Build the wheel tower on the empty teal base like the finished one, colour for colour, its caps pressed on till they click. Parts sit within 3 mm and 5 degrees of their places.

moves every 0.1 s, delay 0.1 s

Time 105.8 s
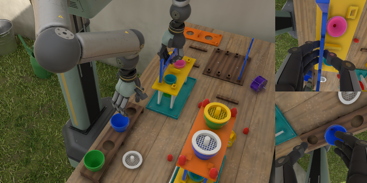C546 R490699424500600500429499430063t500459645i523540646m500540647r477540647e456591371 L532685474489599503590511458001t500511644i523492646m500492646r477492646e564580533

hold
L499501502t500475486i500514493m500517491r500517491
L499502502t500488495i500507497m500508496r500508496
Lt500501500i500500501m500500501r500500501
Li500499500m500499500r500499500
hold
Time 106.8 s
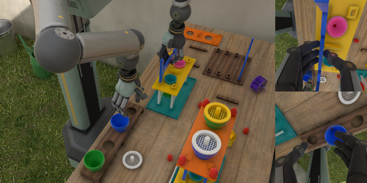C546 R490699424500600500429499430063t500459645i523540646m500540647r477540647e456591371 L532685474489599503590511458007t500514644i523489646m500489646r477489646e564580533

L501477502t500508500m500492500r500492500
L505467503t500504500r500496500
L511460504500500499500
L523461508
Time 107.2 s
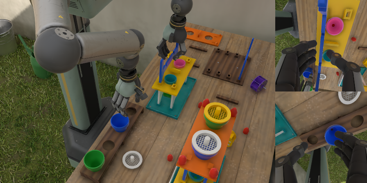C546 R490699424500600500429499430063t500459645i523540646m500540647r477540647e456591371 L533679474489599503590511458023t500522644i523481646m500481646r477481646e564575535

L534466511
L543478514e500483523
L548489516e501490520
L549498518500500499500
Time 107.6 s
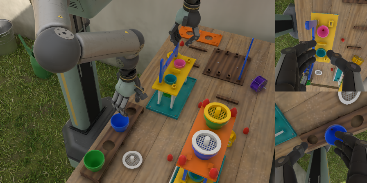C546 R490699424500600500429499430063t500459645i523540646m500540647r477540647e456591371 L547662479490599503590510458024t500522645i523480646m500480646r477480646e564566545

L547505521
L543513524
L539519527500500499500
L534526530
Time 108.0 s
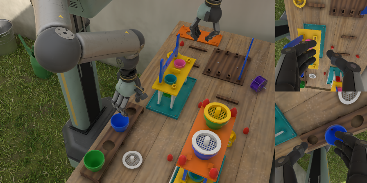C546 R490699424500600500429499430063t500459645i523540646m500540647r477540647e456591371 L567664487490600502590510458024t500522645i523480646m500480646r477480646e566567554

L528531531500499498500
L523534532
L521535532500500499500e504517516
L520535531e503517514
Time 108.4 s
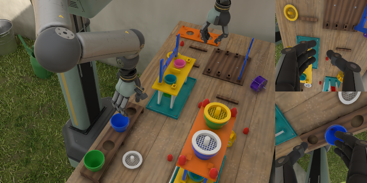C546 R490699424500600500429499430063t500459645i523540646m500540647r477540647e456591371 L580678501492600502591508459024t500522645i523480646m500480646r477480646e568574563

L520535531500500499500e503522516
L518532528e503526516
L515527524500500499500e502521512
L512522519e501515507
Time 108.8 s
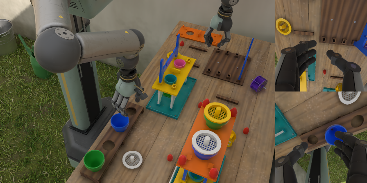C546 R490699424500600500429499430063t500459645i523540646m500540647r477540647e456592371 L589693514492600502591508459024t500522645i523480646m500480646r477480646e569583571

L508516514500500499500
L504507508
hold
L499499500
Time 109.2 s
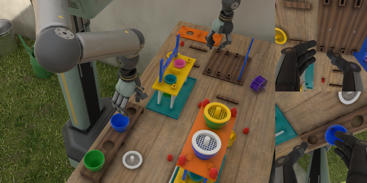C546 R490699424500600500429499430063t500459645i523540646m500540647r477540647e456592371 L593701520493600502591507459024t500522645i523480646m500480646r477480646e569588573

hold
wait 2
L498500500
hold
hold
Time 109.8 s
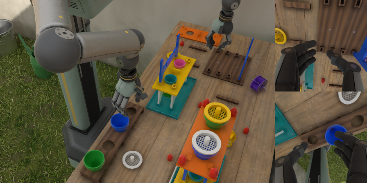C546 R490699424500600500429499430063t500459645i523540646m500540647r477540647e456592371 L593701520493600502591507459024t500522645i523480646m500480646r477480646e569588573

L499499500
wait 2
B503501500
B511503500
B523506500
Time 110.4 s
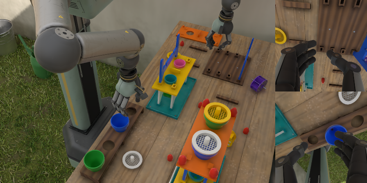C546 R491699424500600500429499430063t500459645i523540646m500540647r477540647e456592371 L593701520494600502591507459024t500522645i523480646m500480646r477480646e570588573

B534510500
B541512500
L502501501 B545513499
B545513499
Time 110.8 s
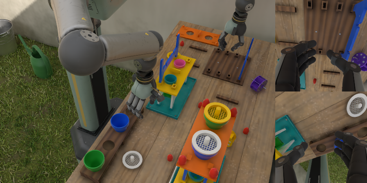C546 R508699421499600500429499430063t500459645i523540646m500540647r477540647e470592369 L610701517493600503591507459024t500522645i523480646m500480646r477480646e584588570

B543512500
B535510500
B526507500
B514504500
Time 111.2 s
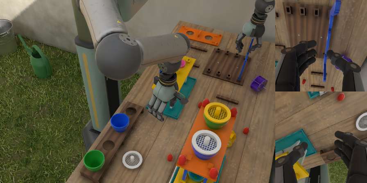C546 R525699418499600500429499430063t500459645i523540646m500540647r477540647e489592365 L628701514493600502591507458024t500522645i523480646m500480646r477480646e603588568

hold
hold
hold
hold
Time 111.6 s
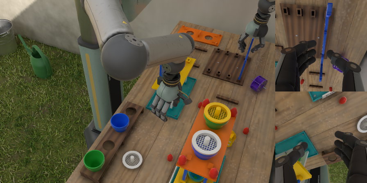C546 R527699418500600499429499430063t500459645i523540646m500540647r477540647e492592365 L629700514494600502591507458024t500522645i523480646m500480646r477480646e606588568

hold
hold
hold
hold
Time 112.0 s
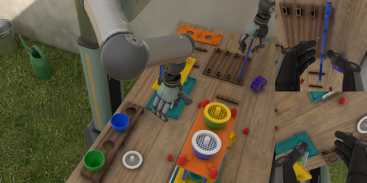C546 R527699418499600500429499430063t500459645i523540646m500540647r477540647e492592365 L630701514493600503591507458024t500522645i523480646m500480646r477480646e606588567

hold
hold
R508495507t500503500i500497500m500497500r500497500 L501506499
R517490514t500501500i500499500m500499500r500499500 L501513498
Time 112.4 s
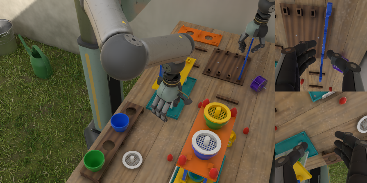C546 R527699418499600500429499430063t500459645i523540646m500539647r477539647e492592365 L630701514494600502591507459024t500522645i523480646m500480646r477480646e606588567

R524485521t500510499i500495500m500495499r500495499e537488513 L502515499499500500500
R529482525t500501500i500499500m500499500r500499500e540487516 L502512500
R533480528t500502500i500499500m500499500r500499500e541486519 L500507500499501499500
R536479529t500513498i500492499m500492499r500492499e541487523
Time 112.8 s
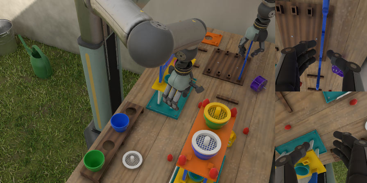C546 R537693426500600499429499430055t500464644i523536646m500536646r477536646e506587370 L631706513493600502591507458024t500522645i523480646m500480646r477480646e607591565

R541479523t500501500i500499500m500499500r500499500e535486522
R544482513i500500501m500499500r500499500e528488521
R545486497t500495501i500502501m500502501r500502501e516492512
R543491482e508495507
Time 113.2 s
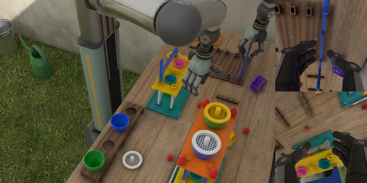C546 R555685435499600499429499430049t500467644i523534646m500534646r477534646e522581380 L631707513494600501590506458024t500522645i523480646m500480646r477480646e607591565

R539496470e502497502
R533500465
R529501465
R524502469
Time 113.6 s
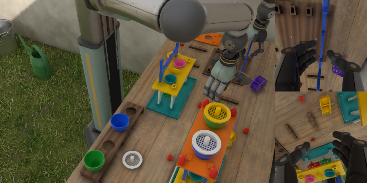C546 R575683423499600499429499430053t500465645i523535647m500535647r477535647e524580382 L631707513494600501590506458024t500522645i523480646m500480646r477480646e607591565

R519502476
R514501481
R507499490
hold
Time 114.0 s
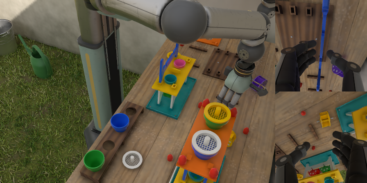C546 R583684413499600500429499430053t500464645i523535647m500535647r477535647e525581382 L631707513494600501590506458024t500522645i523480646m500480646r477480646e607591565

hold
hold
L499507500500499500500
L499515500
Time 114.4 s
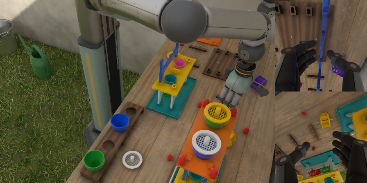C546 R583684413499600499429499430053t500464645i523535647m500535647r477535647e525581382 L631707513494600501590506458024t500522645i523480646m500480646r477480646e607591565

R499500500 L499518500
L499517500
L498514501e501516495
L498510501e500515498
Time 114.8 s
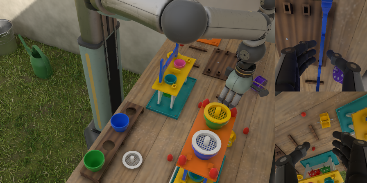C546 R583684413499600499429499430053t500464645i523535647m500535647r477535647e525581382 L631716513494600502591506458024t500522645i523480646m500480646r477480646e607596563

L499505501e500509498
Le500504498
L499499500
hold
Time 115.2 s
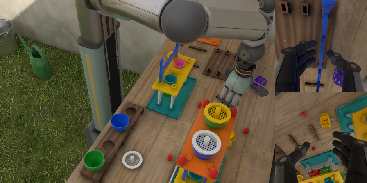C546 R583684413499600499429499430053t500464645i523535647m500535647r477535647e525581382 L631718513494600501591506458024t500522645i523480646m500480646r477480646e607600563

Lt500499500i500501500m500501500r500501500
Lt500496500i500504500m500504500r500505500
hold
Lt500496500i500504500m500504500r500505500
Lt500496500i500504500m500504500r500505500
Lt500496500i500504500m500504500r500505500
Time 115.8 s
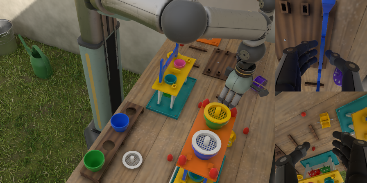C546 R583684413499600499429499430053t500464645i523535647m500535647r477535647e525581382 L631718513494600501591506458017t500519645i523484646m500484646r477485646e607599563

Lt500496500i500504500m500504500r500505500
Lt500496500i500505500m500504500r500505500
Lt500496500i500505500m500504500r500505500
Lt500501500i500505500m500505500r500501500
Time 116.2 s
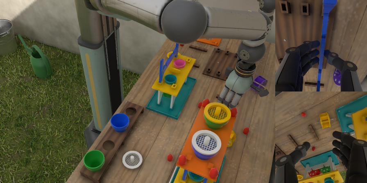C546 R583684413499600499429499430053t500464645i523535647m500535647r477535647e525581382 L631718513494600501591506458008t500514645i523489646m500489646r477490647e607599563

Li500505500m500505500
Li500499500m500505500
Lt500487495i500505498m500504498r500507497
Lt500475488i500511495m500509495r500513494
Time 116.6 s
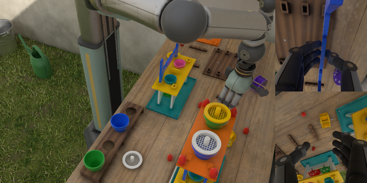C546 R583684413499600499429499430053t500464645i523535647m500535647r477535647e525581382 L631718513494600501591506458006t500516645i523492647m500493647r477491647e607599563

L499498500t500468481i500516492m500514492r500517492
L499489500i500516492m500516492r500517492
L496480499t500471482i500517491r500518491
L485476493m500516492
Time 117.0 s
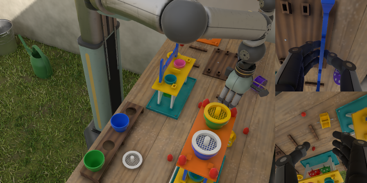C546 R583684413499600499429499430053t500464645i523535647m500535647r477535647e525581382 L631716513494600502591506458002t500512644i523493646m500492646r477492646e607599564

L473476487t500472483
L463477481
L456479478
L454480477
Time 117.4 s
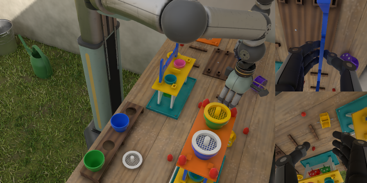C546 R583684413499600499429499430053t500464645i523535647m500535647r477535647e525581382 L621706508494600501591506458002t500512644i523493646m500492646r477492646e607593566

L453480477
L454480477e500492478
L454480477e500491475
L454480477e499492472
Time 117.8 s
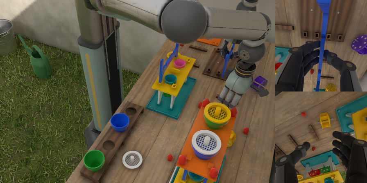C546 R583684413499600499429499430053t500464645i523535647m500535647r477535647e525581382 L601698497494600502591506458002t500512644i523493646m500492646r477492646e607590559

L454480477
L453480477
L454480478e494487464
L455480478e491480461
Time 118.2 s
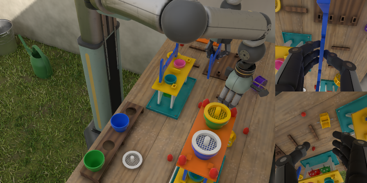C546 R583684413499600499429499430053t500464645i523535647m500535647r477535647e525581382 L581689486494600502591506458002t500512644i523493646m500492646r477492646e607587547

L454480478e488483459
L454480478e487488461
L456482479e486491463
L459484480500500501500e482485463
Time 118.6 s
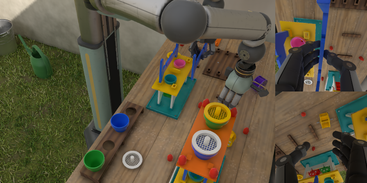C546 R583684413499600499429499430053t500464645i523535647m500535647r477535647e525581382 L562681476494600502591506458001t500512644i523493646m500492646r477492646e602579530

L466489483e482484469
L476499489e486494477
L486508494
L494507498
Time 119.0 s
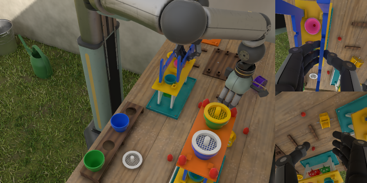C546 R583684413499600499429499430053t500464645i523535647m500535647r477535647e525581382 L547677468494600503591507458001t500512644i523493646m500492646r477492646e595574515

L498502501
hold
hold
hold
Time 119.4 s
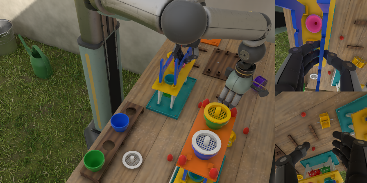C546 R583684413499600499429499430053t500464645i523535647m500535647r477535647e525581382 L546679467494600503591507458001t500512644i523493646m500492646r477492646e595576513

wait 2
L500500502
Lt500473484m500517491r500519491
L500499502
hold
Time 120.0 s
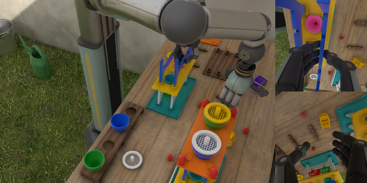C546 R583684413499600499429499430053t500464645i523535647m500535647r477535647e525581382 L546679467494600503591507458001t500512644i523493646m500493646r477492646e595576514

hold
L499500501501500501500
L499503502501500503500
L499505502501500504500
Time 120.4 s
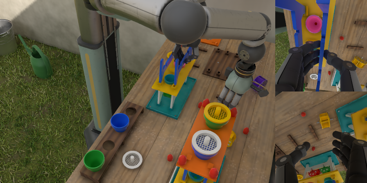C546 R583684413499600499429499430053t500464645i523535647m500535647r477535647e525581382 L546679468493600503591508459001t500512644i523493646m500493646r477493646e595576514

L499504502
L499503502
L499504501
L499504501
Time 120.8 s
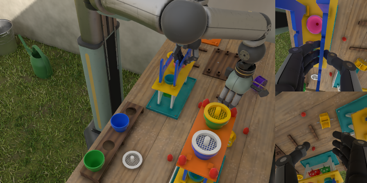C546 R583684413499600499429499430053t500464645i523535647m500535647r477535647e525581382 L546681468489599504590512459001t500512644i523493646m500493646r477493646e596578515

L499504501
L500504501
L500504501
L499504501
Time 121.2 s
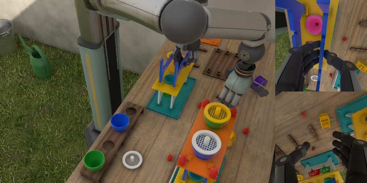C546 R583684413499600499429499430053t500464645i523535647m500535647r477535647e525581382 L545683468489599504590511459001t500512644i523493646m500493646r477493646e596580514

L499504501
hold
L500501502
hold
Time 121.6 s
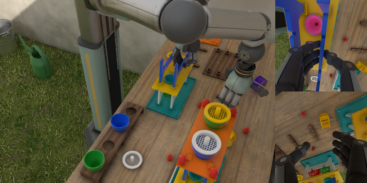C546 R583684413499600499429499430053t500464645i523535647m500535647r477535647e525581382 L545685468489599504590511459001t500512644i523493646m500493646r477493646e596581514

hold
L500499501
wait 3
R501503492500498500500 L499501501t500483492i500511495m500511495r500512495
R502510483499495500500 Lt500497499i500502499m500502499r500502499
R502522482499494500500 L500501502t500501500i500499500m500499500r500499500
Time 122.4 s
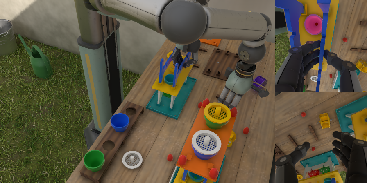C546 R584685411499600499430499429053t500464645i523535647m500535647r477535647e525581382 L545685468489599504590511459002t500512644i523493646m500493646r477493646e596581514

R502532485499493501500
R501535491499493501500 Li500499500m500499500r500499500
R501534497499494500500 Lt500501500
R499529500499495500500 Lt500504500i500496500m500496500r500496500
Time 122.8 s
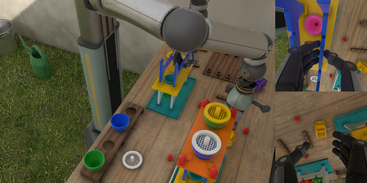C546 R585697404498600498437498422053t500464645i523535647m500535647r477535647e527588383 L546685468489599504590511459006t500514644i523491647m500491647r477491647e596581514

R499521501 L499498501t500510500i500489499m500489499r500489499
R500510501 L499488501500501500500t500513501i500487500m500487500r500487500
R499503501 L501477501500502500500t500513500i500487500m500487500r500487500
L507466501500504499500t500513500i500488500m500488500r500488500
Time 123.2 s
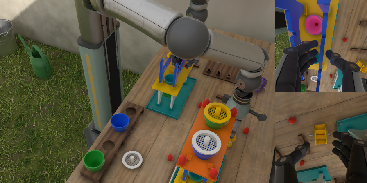C546 R585707404498600498441497419053t500464645i523535647m500535647r477535647e529593385 L546683468489599504590511458022t500522644i523482646m500482646r477482646e596580514

L515463500500506499500t500512500i500488500m500488500r500488500
L530475499499507499500t500509500i500491500m500491500r500491500
L543492498499507499500t500505500i500494500
L550507499499508498500t500501500e506497516
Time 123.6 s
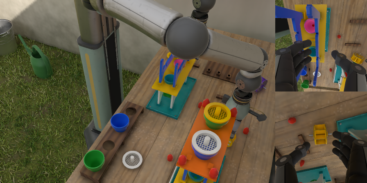C546 R585707404498600498441497420053t500464645i523535647m500535647r477535647e529593385 L553670467491600504587510451049t500535645i523468646m500468646r477468646e597570521

L550517499499508498500
L548521501499507498500
L547522505499508498500
R499499501 L546522510499508498500
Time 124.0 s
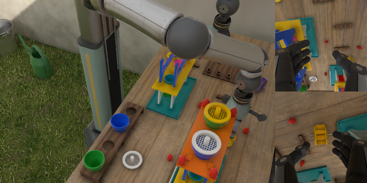C546 R585707404498600498441497420053t500464645i523535647m500535647r477535647e529593385 L575676467494600504580507441052t500536645i523466646m500466646r477466646e600571527

L546522515499508498500
L544521519498508498500
L543521524498507499500
L540520526499507499500e506507520
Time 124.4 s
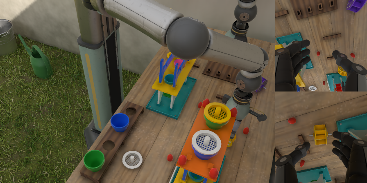C546 R585707404498600498441497420053t500464645i523535647m500535647r477535647e529593385 L596686473496600503573505431052t500536645i523466646m500466646r477466646e603576535

L538519527499508498500e505506519
L535516525499507498500e505510518
L529514522499505499500e505515518
L523512518499505499500e504514515
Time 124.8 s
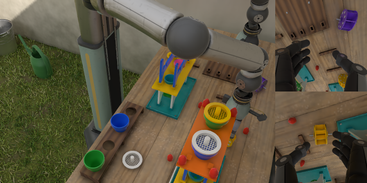C546 R585707404498600497441497420053t500464645i523535647m500535647r477535647e529593385 L613695485498600501565502424052t500536645i523466646m500466646r477466646e605579544

L518509514499504499500e502509509
L510504508e501505504
hold
hold
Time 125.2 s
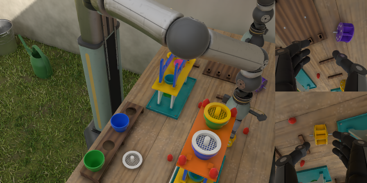C546 R585707404498600497441497420053t500464645i523535647m500535647r477535647e528594384 L621699491499600500561501420052t500536645i523466646m500466646r477466646e607583549

hold
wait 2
L499499500
hold
hold
